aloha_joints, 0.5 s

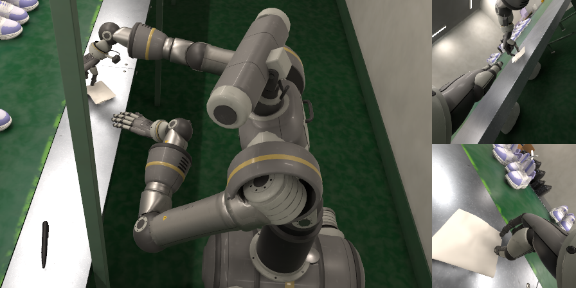R joints 65 50 -25 60 75 -66 -40, 715 -459 818, -2 -1 -100, 89 46 -2, 10, tips 13 25 104, 18 58 104, 5 36 58, -8 34 51, -18 33 47. L joints 72 1 -88 108 -6 -81 66, 513 -215 837, 35 -14 -93, -78 50 -37, 25, tips 47 -87 62, 23 -120 81, 3 -129 86, -15 -122 82, -33 -103 71. Torso joints 169. Camera 360 800 1910, -6 -69 -73, -99 -2 11
[1.264, 0.023, -1.543, 1.879, -0.100, -1.421, 1.159, 0.31, 0.047, -0.087, 0.062, 0.023, -0.120, 0.081, 0.003, -0.129, 0.086, -0.015, -0.122, 0.082, -0.033, -0.103, 0.071, 1.140, 0.877, -0.433, 1.052, 1.316, -1.144, -0.696, 0.12, 0.013, 0.025, 0.104, 0.018, 0.058, 0.104, 0.005, 0.036, 0.058, -0.008, 0.034, 0.051, -0.018, 0.033, 0.047, 0.169]

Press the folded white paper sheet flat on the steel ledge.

[1.265, 0.023, -1.542, 1.877, -0.099, -1.421, 1.158, 0.31, 0.047, -0.087, 0.062, 0.023, -0.120, 0.081, 0.003, -0.128, 0.086, -0.015, -0.121, 0.082, -0.033, -0.102, 0.072, 1.110, 0.878, -0.437, 1.112, 1.224, -1.073, -0.487, 0.16, 0.013, 0.023, 0.105, 0.018, 0.060, 0.105, 0.005, 0.037, 0.058, -0.008, 0.034, 0.051, -0.018, 0.033, 0.048, 0.168]
